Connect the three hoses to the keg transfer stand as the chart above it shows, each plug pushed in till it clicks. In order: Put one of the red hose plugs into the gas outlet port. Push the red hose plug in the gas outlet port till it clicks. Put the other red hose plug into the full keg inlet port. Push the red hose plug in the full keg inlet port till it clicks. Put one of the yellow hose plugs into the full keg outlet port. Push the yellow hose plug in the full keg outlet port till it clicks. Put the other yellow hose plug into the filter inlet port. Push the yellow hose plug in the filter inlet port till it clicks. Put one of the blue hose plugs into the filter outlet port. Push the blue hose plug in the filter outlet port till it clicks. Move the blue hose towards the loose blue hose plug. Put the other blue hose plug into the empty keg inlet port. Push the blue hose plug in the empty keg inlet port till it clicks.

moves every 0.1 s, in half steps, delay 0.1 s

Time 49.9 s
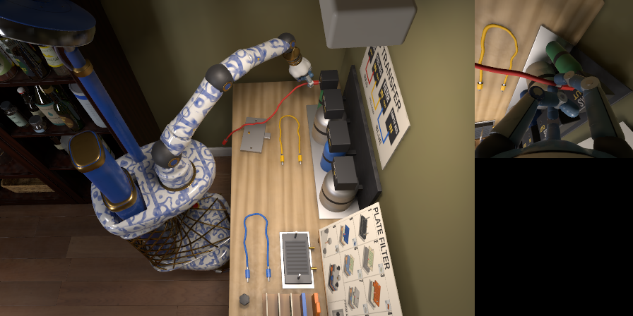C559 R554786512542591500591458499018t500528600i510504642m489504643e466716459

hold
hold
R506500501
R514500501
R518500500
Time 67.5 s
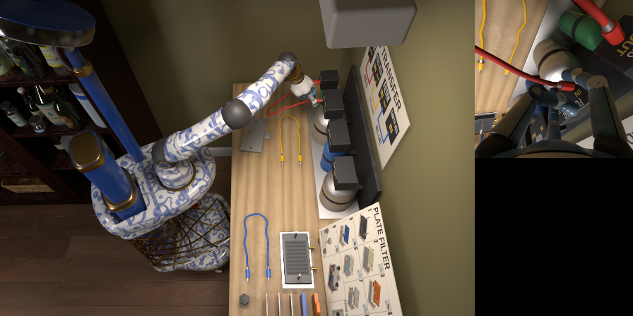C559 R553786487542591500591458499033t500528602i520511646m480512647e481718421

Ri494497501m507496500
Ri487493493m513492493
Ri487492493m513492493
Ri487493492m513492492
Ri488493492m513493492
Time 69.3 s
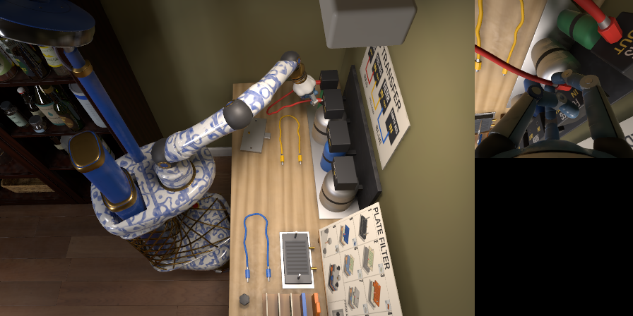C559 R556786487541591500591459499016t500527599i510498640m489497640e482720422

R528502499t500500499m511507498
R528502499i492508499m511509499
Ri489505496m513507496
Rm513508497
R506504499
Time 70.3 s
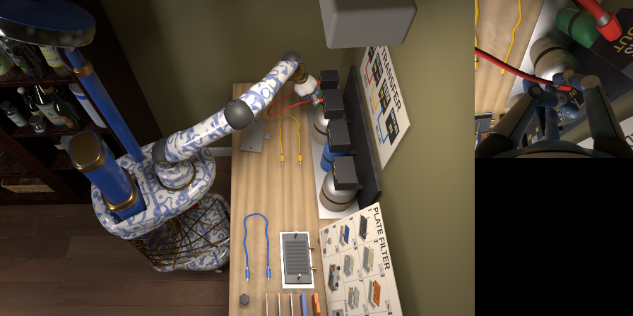C559 R557786487542591500591458499016t500528600i510501640m490500641e482719422

Rt500500498m513496492
hold
Ri506504500m494504500
Ri506504499m494504499
Rt500500501i506504499m494504499
Ri506503499m494504499
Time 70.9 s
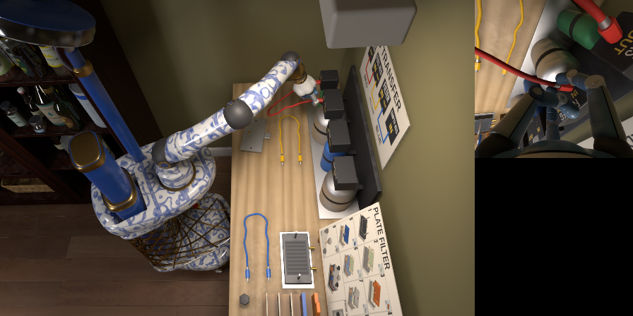C559 R556786487542591500591458499024t500528599i515506640m484504640e482719422

Ri510506502m491507502
Rt500500502i509507505m491509505
Ri504505504m496506504
Rt500500502i501503503m499503503
Ri501502503m500502502
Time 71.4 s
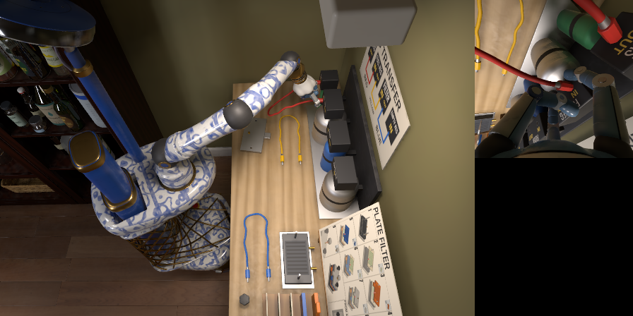C559 R556786487542591500591458499040t500528602i525514645m476514645e482719422

hold
Rm500501502
Rm500500501
hold
R500496500
R496482500500502500500
R490466499500504500500
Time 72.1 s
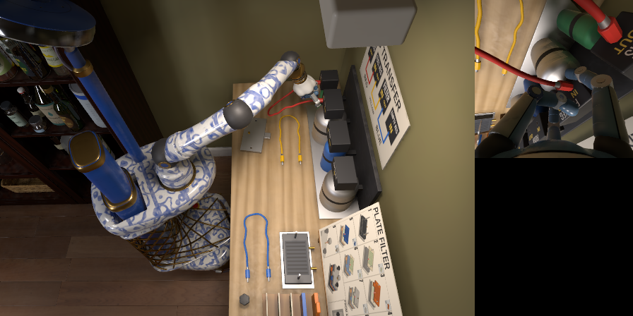C559 R556786487542591500591458499041t500528602i525514646m475514647e482719422

R481450488500510500500
R475448472500516502500
R475484446500528504500
R479530424500540504500
R480558414501550506500
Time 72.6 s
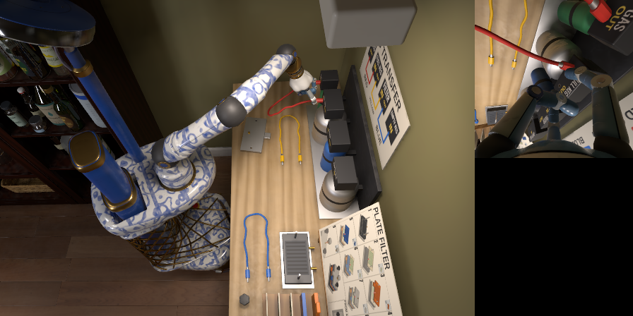C559 R550778478540591493590459483041t500528602i525514646m475514647e476711417

R476568416503556506500
R474572418503558506500e504506476
R474574418503558508500
R476574420503558508500
R477574424503556506500
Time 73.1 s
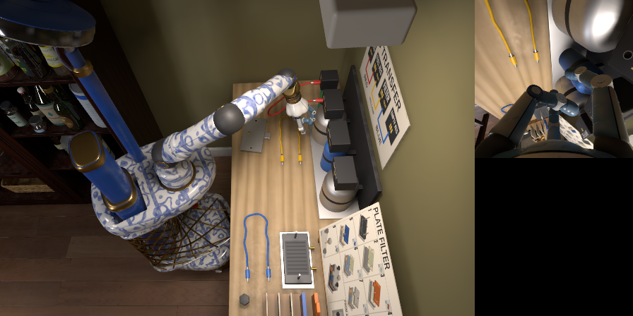C559 R544795457529593479574464443041t500528602i525514646m475514647e476712411

R480578436502552504500
R487580453504544504500
R499572494502532502500
R509556531502520500500
R512538543500510500500
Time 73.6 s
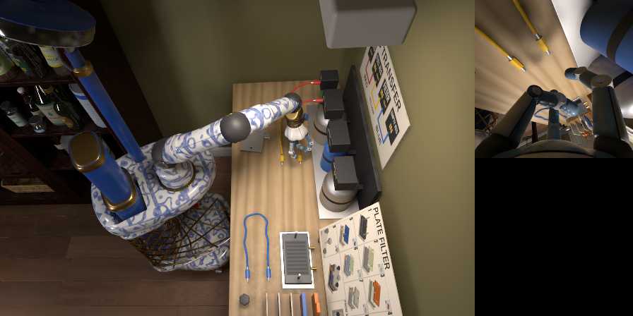C559 R540816443514595472543469415041t500528602i525514646m475514647e481719409

R511522533
R506510518
hold
hold
hold
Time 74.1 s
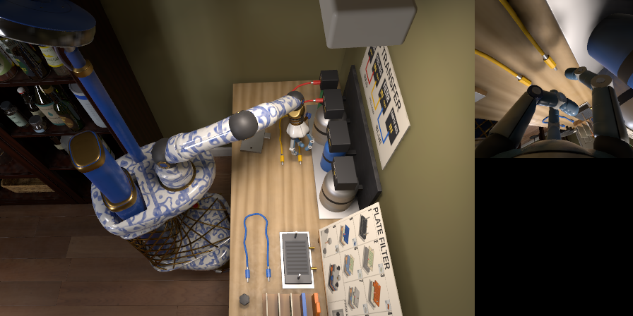C559 R542822450513595471539469413041t500528602i525514646m475514647e485725415

hold
R502512500498500498500
R502526502494502497500
R502544504487504495500
R502558504485504493500
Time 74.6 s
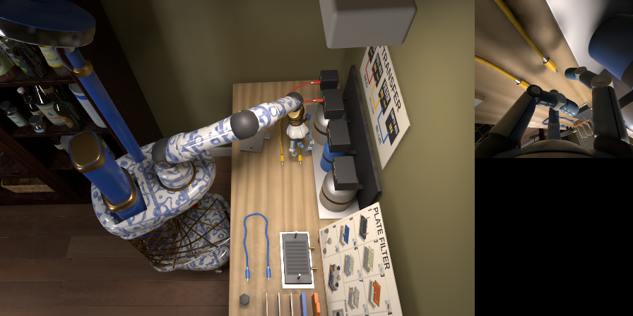C559 R542826451514594468538465414041t500528602i525514646m475514647e486726417

R500558504487502495500
R500550502494500497500
R500536500
R500524500500500498500
R498512500
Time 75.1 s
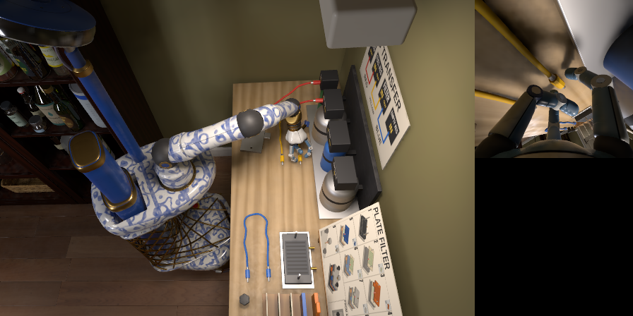C559 R543839451516591461535458417041t500528602i525514646m475514647e490735424

hold
hold
hold
Ri493496500m508496500
Ri491495499m509494499
Ri487492494m513492494
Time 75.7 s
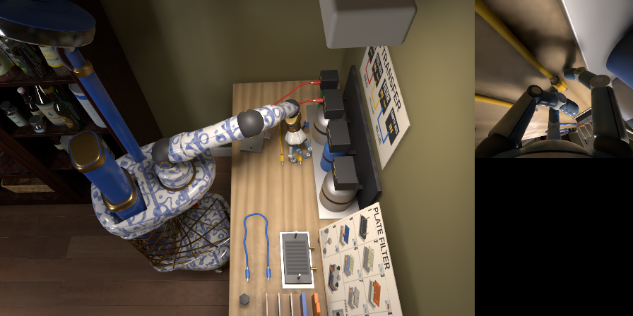C559 R542840451517591461535458416034t500528602i520512646m480512647e490735424

Ri487493494m513491494
Ri487493493m513492493
Ri486495492m513494492
Ri486497492m513495492
Ri486499493m513497493
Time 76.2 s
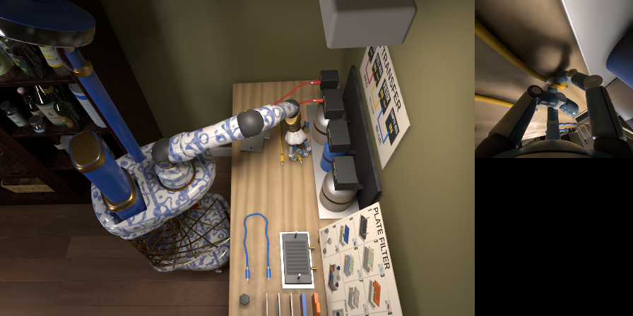C559 R543840451517591461535458416022t500528602i514504642m486505643e490735424

Ri487501495
hold
Rt500500498
hold
R500498498
R495492486500498500500
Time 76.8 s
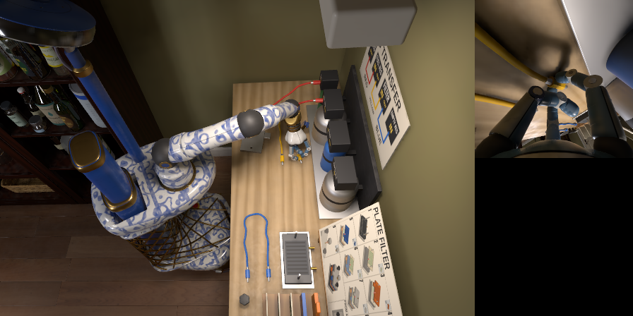C559 R542840451517591461535458416022t500528601i514504642m486504643e490735424

R485484471500494500500
R475476450500490500500
R468468435500486500500
R463460427500484500500
R461450429500484502500
